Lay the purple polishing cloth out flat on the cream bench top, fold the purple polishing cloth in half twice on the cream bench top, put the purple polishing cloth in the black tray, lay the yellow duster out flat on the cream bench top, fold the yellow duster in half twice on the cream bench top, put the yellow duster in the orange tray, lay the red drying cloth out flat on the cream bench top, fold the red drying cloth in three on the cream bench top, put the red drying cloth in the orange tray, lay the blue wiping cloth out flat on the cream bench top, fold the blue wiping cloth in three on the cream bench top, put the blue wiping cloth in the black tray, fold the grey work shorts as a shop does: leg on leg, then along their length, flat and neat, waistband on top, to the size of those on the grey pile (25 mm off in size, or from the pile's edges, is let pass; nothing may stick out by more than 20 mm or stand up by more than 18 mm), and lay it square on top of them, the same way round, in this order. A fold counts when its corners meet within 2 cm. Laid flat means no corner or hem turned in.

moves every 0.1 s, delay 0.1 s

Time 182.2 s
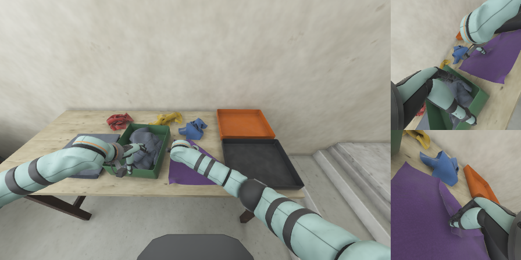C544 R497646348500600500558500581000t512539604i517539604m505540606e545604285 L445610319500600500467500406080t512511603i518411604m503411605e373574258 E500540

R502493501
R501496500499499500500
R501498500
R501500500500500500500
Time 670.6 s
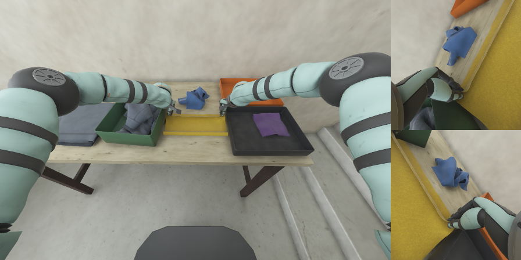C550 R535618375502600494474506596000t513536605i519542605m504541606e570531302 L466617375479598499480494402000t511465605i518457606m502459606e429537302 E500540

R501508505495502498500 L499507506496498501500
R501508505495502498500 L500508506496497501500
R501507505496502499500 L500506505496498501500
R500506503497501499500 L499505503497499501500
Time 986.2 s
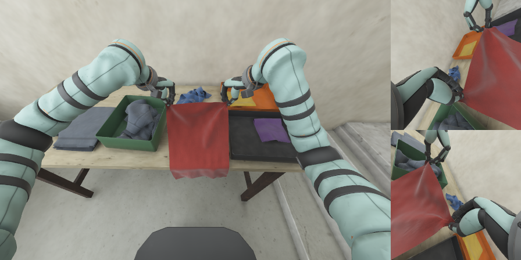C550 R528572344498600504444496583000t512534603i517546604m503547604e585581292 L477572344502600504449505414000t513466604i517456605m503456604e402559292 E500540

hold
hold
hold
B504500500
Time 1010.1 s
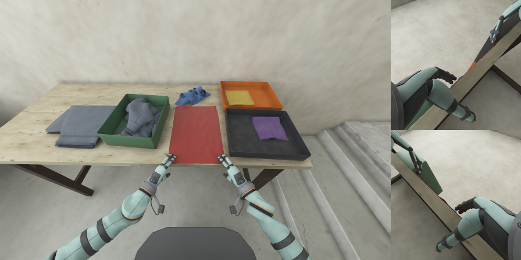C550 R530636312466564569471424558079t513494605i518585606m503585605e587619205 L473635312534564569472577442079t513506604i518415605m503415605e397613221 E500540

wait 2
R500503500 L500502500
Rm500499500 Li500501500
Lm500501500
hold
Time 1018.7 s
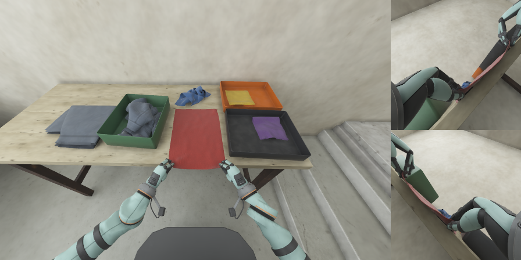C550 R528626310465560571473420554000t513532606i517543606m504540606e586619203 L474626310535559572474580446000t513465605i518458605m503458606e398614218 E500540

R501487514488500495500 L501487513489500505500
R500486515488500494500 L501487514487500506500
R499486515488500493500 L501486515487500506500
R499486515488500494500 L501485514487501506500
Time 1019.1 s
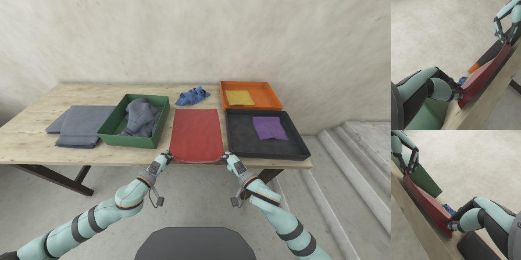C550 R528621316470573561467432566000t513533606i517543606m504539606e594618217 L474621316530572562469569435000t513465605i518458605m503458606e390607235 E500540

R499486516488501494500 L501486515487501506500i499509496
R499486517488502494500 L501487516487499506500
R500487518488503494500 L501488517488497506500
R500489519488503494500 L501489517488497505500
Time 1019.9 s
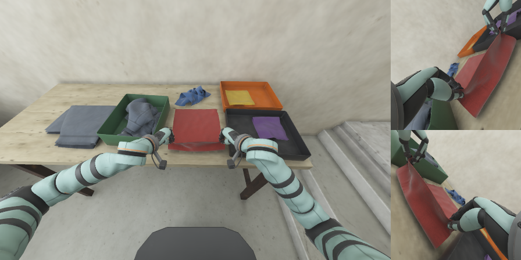C550 R528610331487594530464467587000t513533605i517543606m504539605e590614255 L474609330513594532464534413000t514464605i520458605m503457606e393593268 E500540

R499495518489505496500 L502494518488495504500
R500500518489507496500 L501500518488494503500
R500506519489508496500 L501506519489492503500
R499508520490508497500 L500508520490492503500
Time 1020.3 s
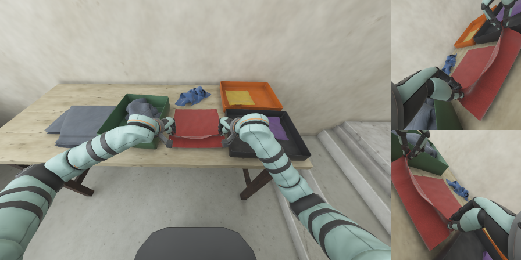C550 R528608339495599513470486594000t513534605i517543606m504539605e582609269 L475608339506599514470515406000t514464605i520458605m503457606e399586280 E500540

R499509519490508497500 L500509519490492503500
R500510518490508497500 L501510518490492503500
R500511518492507498500 L501511518491493502500
R500513517493507499500 L500512517493493501500
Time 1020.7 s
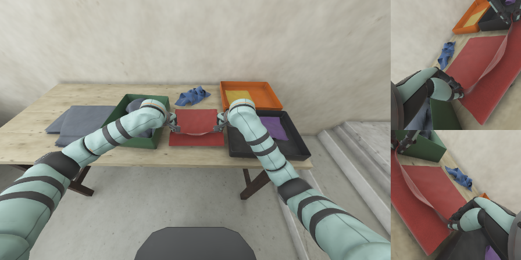C550 R528612347501600497481503598000t513534605i517544606m504539605e575605278 L475612347500600498482498402000t514464605i520458605m504457606e408583287 E500540

R500514515494507499500 L500512516495493501500
R500511512496505499500 L500510512496495501500
R500507508497503499500 L500508508497497501500
R500504503499502500500 L500504504
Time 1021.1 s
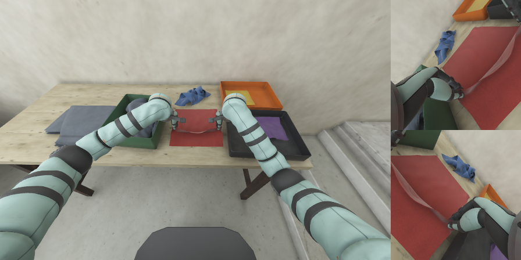C550 R528617354501599487491513599000t513534605i517544606m504539605e570601282 L475617354499599488491488401000t514464605i520458605m504457606e414582290 E500540

L500501500500499500500
hold
hold
L500501499
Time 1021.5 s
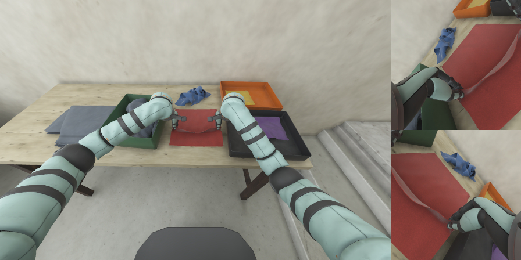C550 R528618355501599486493514599000t513534605i517544606m504539605e569600283 L475618355499599486493486401000t514464605i520458605m504457606e416582291 E500540

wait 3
R500500499 L500500499
R500499499
hold
L500500499
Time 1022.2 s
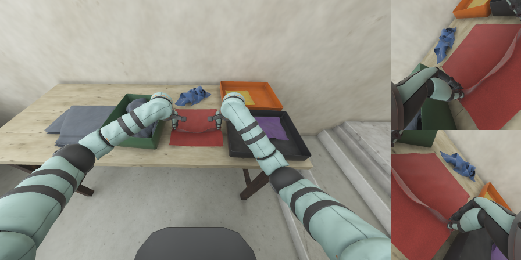C550 R528618355501599486492514599000t513534605i517544606m504539605e569600283 L475618355499599486493486401000t514464605i520458605m504457606e416582291 E500540

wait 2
R501501501499502500500 L500502501499499500500
R501503503497504500500 L499503503497497500500
R501504505495505500500 L499505505496494500500
R501505506495507500500 L499506507495493500500
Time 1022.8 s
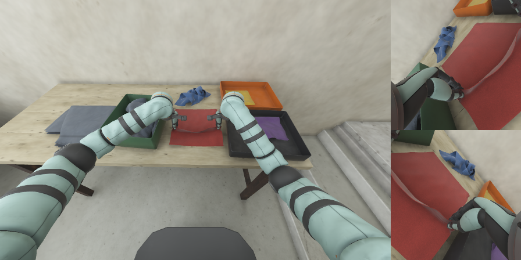C550 R528618356501599484495517599000t513534605i517544606m504539605e568600284 L475618356499599484495484401000t514464605i520458605m504457606e417582292 E500540

R501505507495508500500 L499506508494492500500
R501505507494508500500 L499506507494492500500
R501506506494507500500 L499505507494493500500
R500506506494507500500 L499506506494493500500
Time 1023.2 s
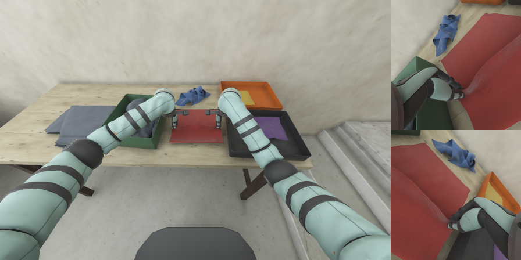C550 R528620359498597474506526596000t513534605i517544606m504539605e564596287 L474621359502597475507475403000t514464605i520458605m504458606e422580294 E500540

R500506506494507500500 L499507506494493499500
R501507506495507501500 L499507506495494499500
R501506505496505501500 L500506505496495499500
R500503503497503500500 L500504503497496500500
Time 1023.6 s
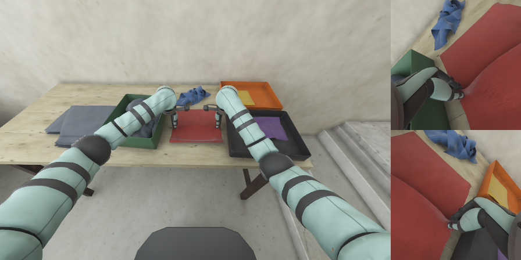C550 R528623362494594466516535592000t513534605i517544606m504539605e560592291 L474624362506594466516466407000t514464605i520458605m504458606e428579296 E500540

L500502501
R500500499500501500500
L500500499500500500500
hold
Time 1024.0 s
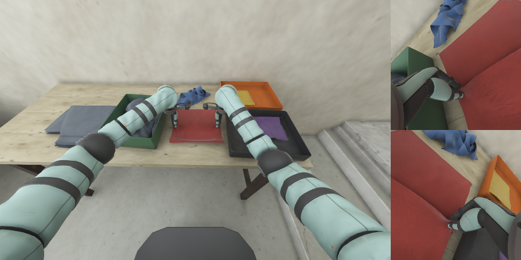C550 R528624363493593463519538591000t513534605i517544606m504539605e559590292 L474624363508593464519463409000t514464605i520458605m504458606e430578297 E500540

hold
hold
R501501500t500514495i499490496m500497498 L500500500i497508497m500505498
R501502502500499501500t500507497i500496498m499503499 L500500501t500494498i498502499m500500499
Rt500495499i501507500m499513501 L501500502t499507499i499492500m500490499
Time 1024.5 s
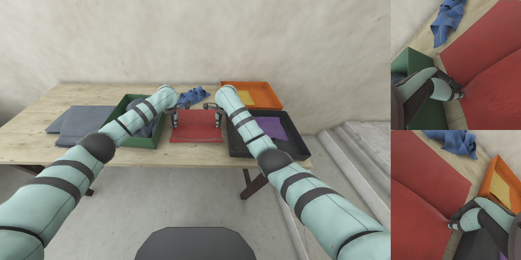C550 R528624363493593463519538591000t513534605i517544606m504539605e559590292 L474624363508593463519463409000t514464605i519458606m503458606e430578297 E500540

R500501501t499487499i501513499m500518500 L501500502t499514500i500485500m500486500
Rt499486500i500513499m500516500 Lt500516499i499485499m500486500
R500501499i500509500m500509500 Lt500511500
Rt500496500i500503500m500503500 Lt500504500i500497500m500497500
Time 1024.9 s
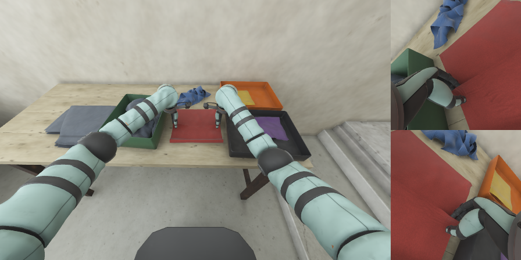C550 R528625364493593463518538591021t512523605i518557605m503557605e559589293 L474624364508593463519463409021t513477604i518443605m503443605e432577298 E500540

hold
R500500499 L500500499
R500497500501500500500 L500497500501500500500
R500494501502499500500 L500493500502501500500
R500489501503499499500 L500489500503502500500
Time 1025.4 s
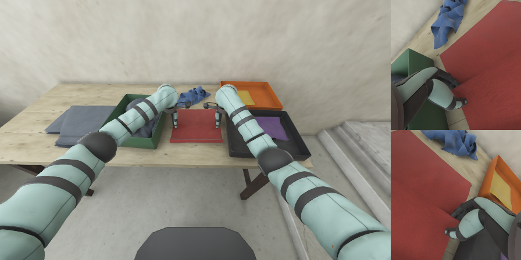C550 R528624364492593463518537591025t512521604i518558605m503558605e559589293 L474624365508593464519463409025t513479605i518442605m503442605e431577298 E500540

R499486502504499499500 L500486501504502501500
R499485502504498499500 L500485501504502501500
R499485500505497499500 L500485500504503500500
R499486495507494500500 L500486495507505500500
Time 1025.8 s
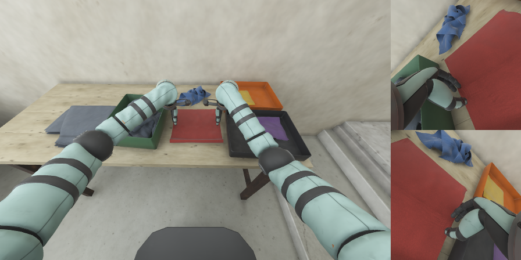C550 R528618365495595468517532593025t512521604i518558605m503558605e559588293 L474618366506595469517468407025t513479605i518442605m503442605e429575298 E500540

R500487490509492500500 L500488490509508501500
R500488488510491499500e516512492 L500488488510509501500
R499489487509491499500 L500488488510509500500
R500490487509491500500 L500489488509509500500
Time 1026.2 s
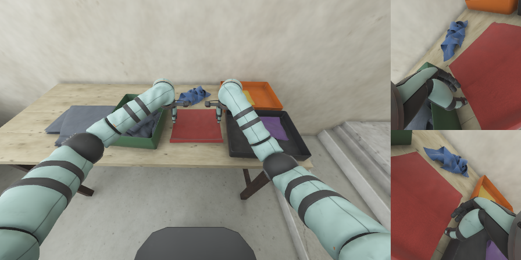C550 R528611362499598483505517598025t512521604i518558605m503558605e566594289 L474611362502599483505483402025t513479605i518442605m503442605e419577295 E500540

R500489488509491500500 L500489489509509500500
R500491490507492499500 L501491490507507500500
R500494492505495500500 L501494492505505500500
R500497495503498500500 L500497496503503500500
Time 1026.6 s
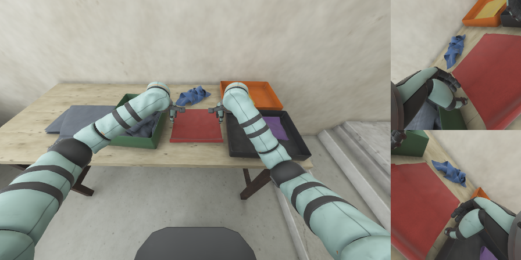C550 R528607358501600494493506600025t512521604i518558605m503558605e570597286 L474607359500600495494495400024t513479605i518442605m503442605e414578293 E500540

hold
hold
R499505500500498500500 L501505498500501500500
R499509499500496500500 L502510497500503500500
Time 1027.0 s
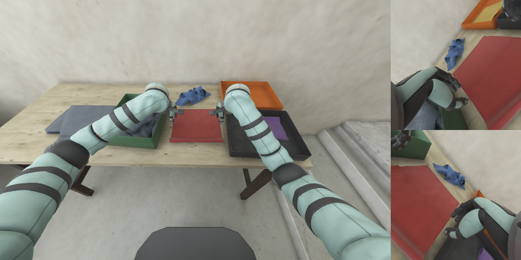C550 R528606357501600497491503600025t512521604i518558605m503558605e571598285 L474606358500600497491497400025t513479605i518442605m503442605e413578292 E500540

R499514498500495501500 L503514497500504500500
R498518497501494501500 L504518497501505500500
R497520497501494501500 L504520497501505500500
R497520498501494500500 L504520497501505500500
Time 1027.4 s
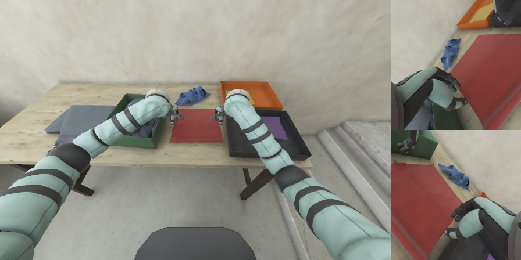C550 R527612357501600497484503599025t512521604i518558605m503558605e573600283 L475612357500600498485498401024t513479605i518442605m503442605e413581290 E500540

R496520497501493500500 L504520497501505500500
R496519497501493501500 L504521497501505500500
R498516498501495501500 L504517497501504500500
R500513498 L502513498
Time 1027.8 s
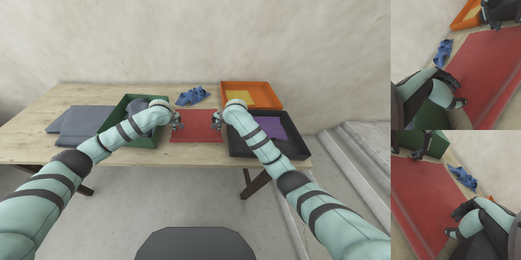C550 R525621356500600499474501596025t512521604i518558605m503558605e575602280 L477621356499600499478499402024t513479605i518442605m503442605e413586288 E500540

R500510498500499500500 L501510499
R500509499 L500508499
R500507500 L500507499
R500505500 L500505499
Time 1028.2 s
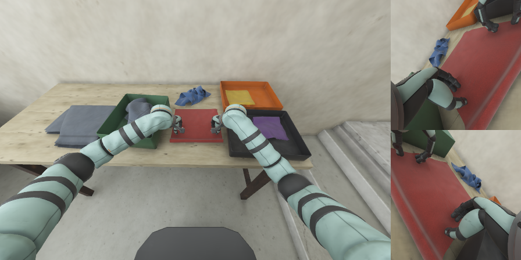C550 R525626356500600499471501596025t512521604i518558605m503558605e576604279 L478625356499600499476499403024t513479605i518442605m503442605e414588287 E500540

L500503499
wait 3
R500501499
L500501499
R500502499 L500502499
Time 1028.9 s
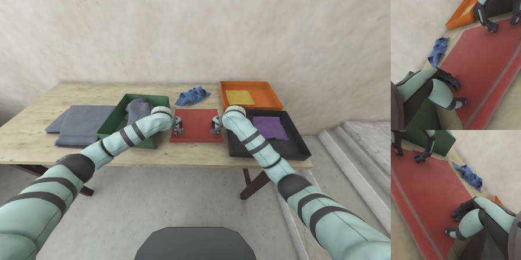C550 R525627356500600499471501596025t512521604i518558605m503558605e576604278 L478627356499600499476499403024t513479605i518442605m503442605e414588287 E500540

hold
R500502499 L500502499
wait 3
R500502497i499500500 L500502497500501500500
R500502494 L500502494
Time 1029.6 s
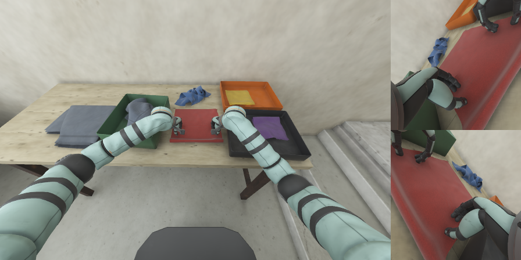C550 R525627356500600499471501596025t512521604i518558605m503558605e575604278 L478627356499600500476500403024t513479605i518442605m503442605e414589287 E500540

R500502489 L500502489m501500500
R500502485 L499502485i499500500
R500502483 L499502483t500501500
R499502482t501499500 L500502483
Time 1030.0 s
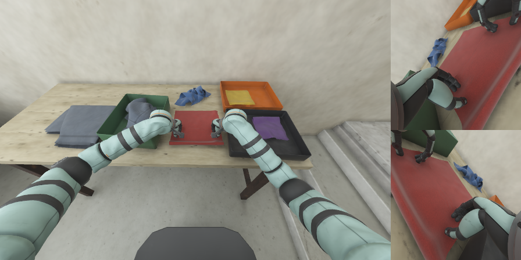C550 R525627352500600500471500596024t512521604i517558605m503558605e577606276 L478627351499600500476500403024t513479605i517442605m504442605e412590285 E500540

R500502482i501500500 L500502483
R500502483 L500502482500500499500
R500502483m500500501 L500502482t500502500i501500500m499500500
R500502483 L499502483
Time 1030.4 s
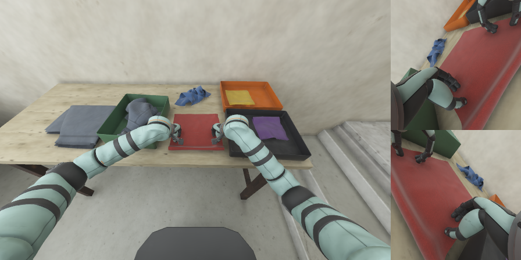C550 R525627344500600500471500596025t513521604i518558605m503558605e578609271 L478627344500600501476501403024t513479604i517442605m504442605e409592282 E500540

R500502483t500499501 L499502483
R500502482i500499500 L500502483
R499502482 L500502482
R500503483 L500502482m500501501
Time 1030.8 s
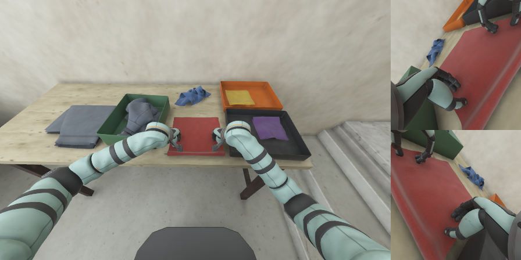C550 R525627337500600500471500596025t513521605i518558605m503558606e580612267 L478627337500600500476501403025t512480604i518442605m503442605e406593279 E500540

R500502483500501500500 L499502483i500501500
R500502482t499499500 L499502483
R500502482 L499502482
R500502483t500499499m500500499 L500503482t501500500
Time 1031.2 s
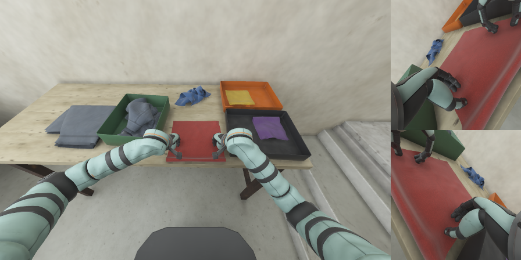C550 R525627330500600500472500596024t513521605i518557605m503558606e580614262 L477627330500600501476501403025t512480604i518442605m503442606e404595276 E500540

R500502483 L500503483
R500502483 L500502483m501500499
R499502485 L500502484
R500502488i500501500m500499500 L499502488
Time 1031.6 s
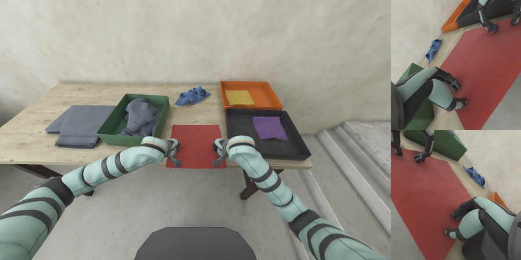C550 R525627323500600500472500596025t513521604i518557605m503558605e581617257 L477627323500600501476501403025t513480604i518443605m504443605e403597273 E500540

R500502493t500502500i500498500 L500502492i500499500
R500502497t501506499i499495499m500498500 L500502496
Rt501510498i499493498m500497499 Lm499500501
Lt500500501
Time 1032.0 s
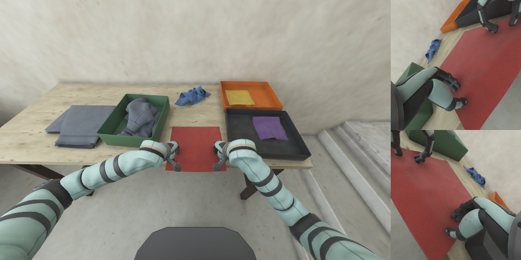C550 R525627321500600500472500596020t513524603i517555605m503557605e581617255 L477627320500600500476500403025t513479604i518442605m504442605e402598272 E500540

Rt500502500i500498500m500499500
Rt500498501
Lt499500500m500499500
R500495499m500499501 L500496500
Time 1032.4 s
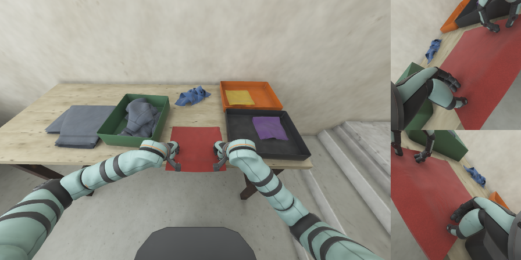C550 R525627321500600500472500596013t513528603i517551604m503556604e581617255 L477627320500600500476500403024t513479605i518442605m503442605e402598272 E500540

R500488500t499498501i500501501 L500488500
R500490500t499495501i500505501m500501500 L500489500
Rt499494501i500506501m500503500
R500501499 L500501499
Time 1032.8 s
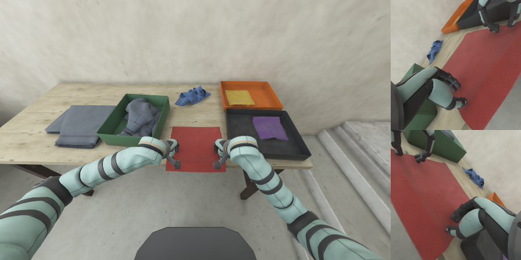C550 R525624321500600500472501596018t513524604i517554605m503556605e580617257 L477623320500600500476500403025t512479605i518442605m503442605e402596273 E500540

hold
hold
hold
hold
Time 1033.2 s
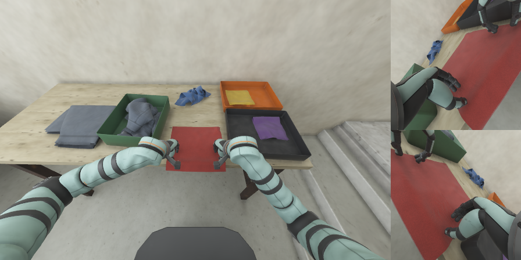C550 R525624321500600500472500596024t512521605i517558606m503558605e580617257 L477623320500600500476500403025t512479605i518442605m503442605e402596273 E500540

hold
R501500497503499501500t501497500i500503500m500503500 L499500497503501499500t500503500i500498500m500498500
R503498494506498502500t501492500i500508500m500508500 L498498494506502498500t500509500i500492500m500492500
R505496490509497504500t500487500i500513500m500513500 L496497491509504497500t500514500i500487500m500487500
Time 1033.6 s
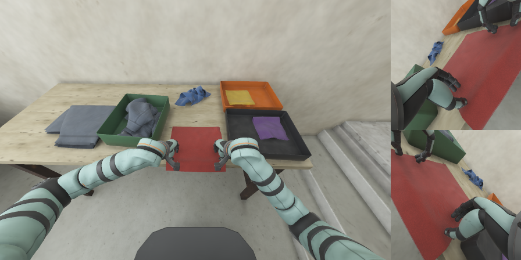C550 R525623320499600503471497596028t513519605i517559606m503560605e581617256 L477623320501600503475503403028t512481605i518440605m503440605e401597272 E500540

R506495487512496505500t500484500i500515500m500515500 L495496489512505496500t500516500i500485500m500485500
R506494487513495505500 L495495488513505495500
R505494488513495505500 L495495488513505495500
R505495488513495505500 L495495488513505496500
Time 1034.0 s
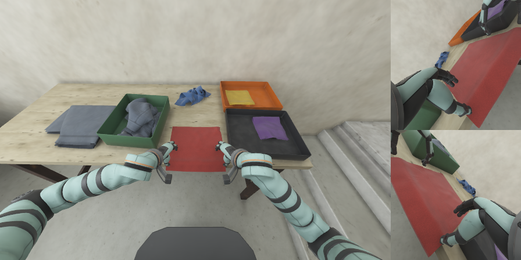C550 R527621316491598520466478592059t513504605i517575606m503575605e590617247 L475620316508598521469522408059t512497605i518425605m503425606e394597264 E500540

R506495488513495505500 L496496488514505496500
R505496488513496505500 L496497489514505495500
R505500488513497505500 L495500489513504495500
R504506488513498506500 L496507488513503495500
